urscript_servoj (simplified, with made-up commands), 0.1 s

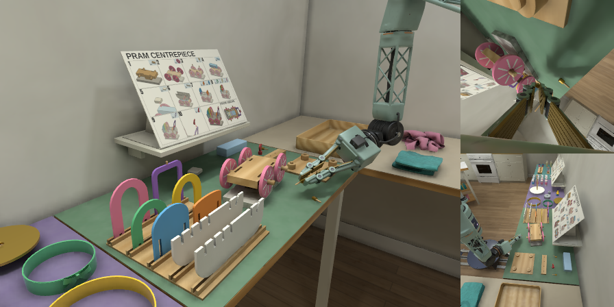R joints 41 66 119 78 70 -38, 642 -119 68, 43 85 -32, -82 22 -52, 10. Torso joints 192. Base. Camera 302 731 462, 57 -75 -34, -80 -61 0
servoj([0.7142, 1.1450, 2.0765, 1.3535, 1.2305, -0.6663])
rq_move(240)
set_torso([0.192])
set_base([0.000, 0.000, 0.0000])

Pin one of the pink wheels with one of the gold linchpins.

servoj([0.6463, 1.0635, 2.0526, 1.2551, 1.1217, -0.6807])
rq_move(255)
